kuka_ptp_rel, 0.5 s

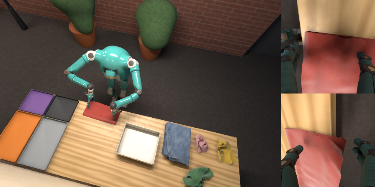R joints 64 56 -65 122 -141 81 81, 468 -162 808, 45 0 -89, -89 1 -45, 116, tips 0 -67 146, 12 66 147, -12 66 148. L joints 75 43 -57 83 -107 92 51, 527 156 819, -4 0 -100, 100 -1 -4, 126, tips 0 76 145, 12 -74 147, -12 -74 147. Torso joints 455. Base. Camera 1114 493 2483, -48 -6 -87, -22 97 5

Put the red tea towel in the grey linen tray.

R: GRIP(84.6)
R: SET_thumb({thumb_x 0.0, thumb_y 9.3, thumb_z 0.1})
R: SET_index({index_x 0.0, index_y -17.5, index_z 0.0})
R: SET_middle({middle_x 0.0, middle_y -15.6, middle_z 0.0})
L: SET_thumb({thumb_x 0.0, thumb_y -1.3, thumb_z 1.2})
